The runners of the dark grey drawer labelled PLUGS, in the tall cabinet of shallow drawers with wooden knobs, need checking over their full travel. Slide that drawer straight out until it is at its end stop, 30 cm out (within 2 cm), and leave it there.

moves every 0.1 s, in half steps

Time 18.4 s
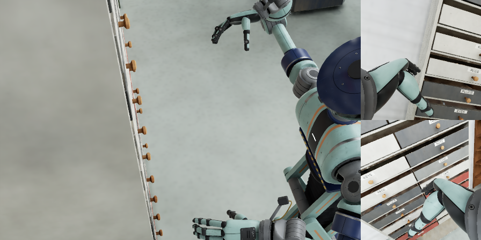C550 R531768556465557426410502544096t515488623i521606624m504606625r487607622e586804632 L511791405441554559580539545096t515512623i521394624m504394625r487393622e591850367

R503500500 L504500502
R504500502 L506500501
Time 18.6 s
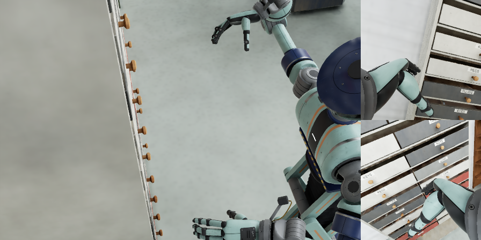C550 R531768556465557426410502544096t515488623i521606624m504606625r487607622e586804632 L511791405441554559581539545096t515512623i521394624m504394625r487393622e591850367

R506508501e482510496 L504508499e490512507
R504518499e479520495 L504516499e490522507
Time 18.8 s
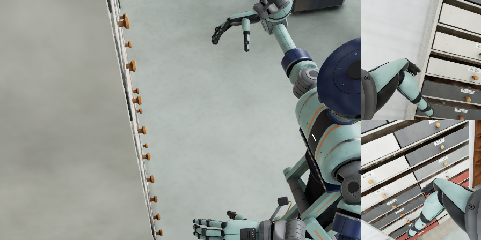C550 R531769556465557426410502544096t515488623i521606624m504606625r487607622e587805632 L511792405441554559581539545096t515512623i521394624m504394625r487393622e591850367

R503528500e477530495 L503528500e487532506
R503534500e478538493 L503534500e487540506
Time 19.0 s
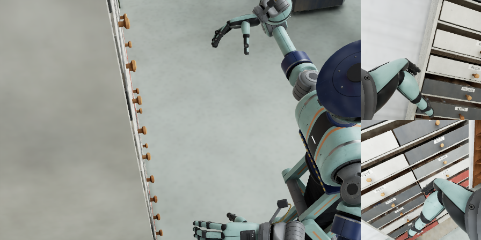C550 R531773556465557426410502544096t515488623i521606624m504606625r487607622e587808632 L511796405441554559581539545096t515512623i521394624m504394625r487393622e591853367

R504544502e485546496 L503544500e490548507
R504552502e496548498 L504550499e494554509
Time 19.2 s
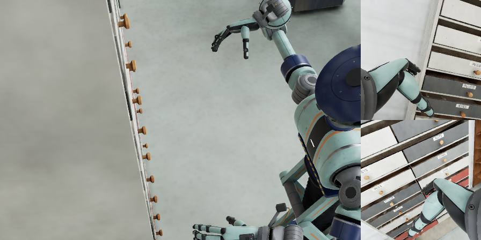C550 R531778556465557426410502544096t515488623i521606624m504606625r487607622e587813632 L511802405441554559581539545096t515512623i521394624m504394625r487393622e591858367

R504548502e497546500 L504548499e494552509
R506542501e488542496 L506542501e493546507
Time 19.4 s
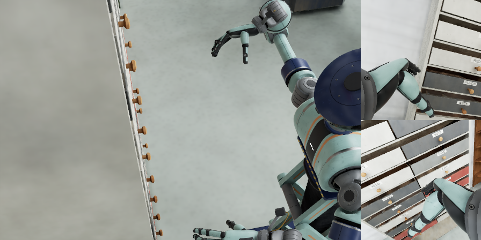C550 R531784556465557426410502544096t515488623i521606624m504606625r487607622e589818632 L511807405441554560581539545096t515512623i521394624m504394625r487393622e592864367

R506536501e477538495 L504536499e489540505
R503538500e477540495 L503538500e489542505
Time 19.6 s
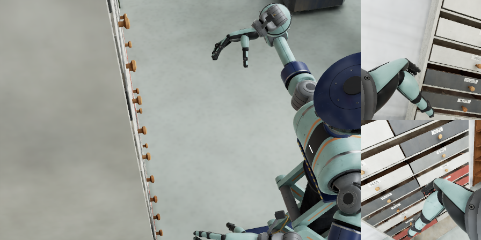C550 R531788556465557426410502544096t515488623i521606624m504606625r487607622e589822632 L511811405441554559581539545096t515512623i521394624m504394625r487393622e592868367

R501540502e479542495 L503542500e489544505
R503542500e479544495 L503542500e490546507
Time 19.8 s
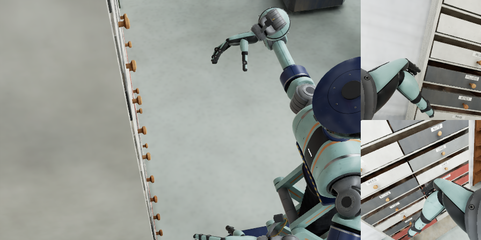C550 R531793556465557426410502544096t515488623i521606624m504606625r487607622e589827632 L511816405441554559581539545096t515512623i521394624m504394625r487393622e592873367

R504540502e479542495 L504538499e490544507
R504538502e479538495 L504536499e490542507
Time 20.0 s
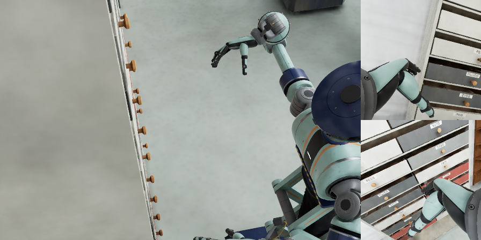C550 R531797556465557426410502544096t515488623i521606624m504606625r487607622e589831632 L511820405441554560581539545096t515512623i521394624m504394625r487393622e592877367

R504536502e479538495 L504536499e490542507
R504536499e479538495 L503538500e492542506
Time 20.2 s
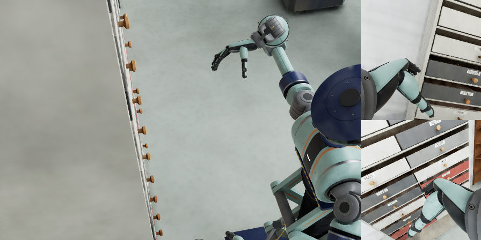C550 R531801556465557426410502544096t515488623i521606624m504606625r487607622e589835632 L511824405441554560581539545096t515512623i521394624m504394625r487393622e592881367

R503536500e479538495 L503536500e491540504
R503538500e482540496 L503540500e492544506
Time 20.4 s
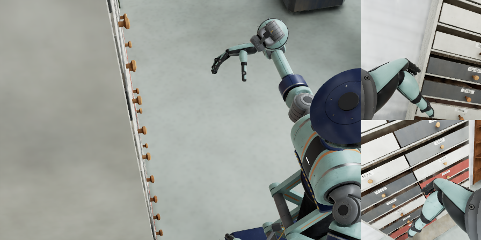C550 R531804556465557426410502544096t515488623i521606624m504606625r487607622e589839632 L511827405441554560581539545096t515512623i521394624m504394625r487393622e592885367

R504538502e479540495 L504538499e490542507
R504536502e479538495 L504536499e490540507
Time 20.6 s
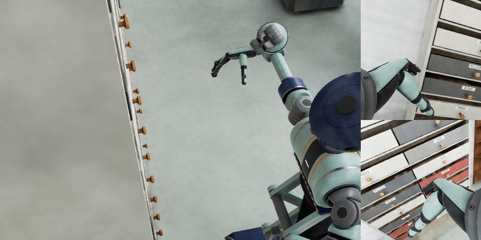C550 R531809556465557426410502544096t515488623i521606624m504606625r487607622e589844632 L511833405441554559581539545096t515512623i521394624m504394625r487393622e592890367

R503534500e479538495 L503532500e489538505
R503536500e479538495 L504534502e489540505
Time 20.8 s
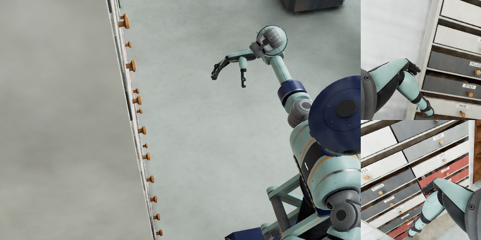C550 R531813556465557426410502544096t515488623i521606624m504606625r487607622e588848632 L511836405441554560581539545096t515512623i521394624m504394625r487393622e592894367

R503540500e485542496 L503540500e492544506
R504542502e485542496 L504542499e493546505
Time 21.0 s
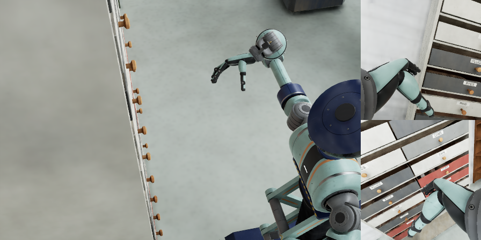C550 R531818556465557426410502544096t515488623i521606624m504606625r487607622e588852632 L511841405441554560581539545096t515512623i521394624m504394625r487393622e592898367

R506542501e482544496 L504542499e492546506
R504542499e482544496 L503542500e492546506
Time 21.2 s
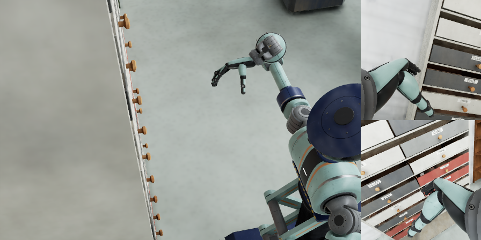C550 R531822556465557426410502544096t515488623i521606624m504606625r487607622e588857632 L511846405441554560581539545096t515512623i521394624m504394625r487393622e592903367

R503542500e482542496 L503540500e490546507
R503536500e477540495 L503536500e489542505
